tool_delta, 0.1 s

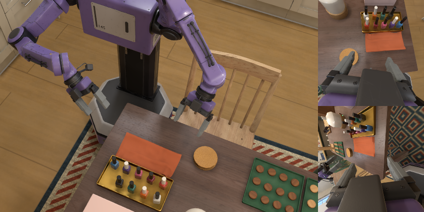R -185 1107 740, 58 70 -42, -72 68 13, 94. L 160 1094 665, -35 82 -46, -79 0 61, 94. Camera 2003, 4 82 56, 100 -5 0

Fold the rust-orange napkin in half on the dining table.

done
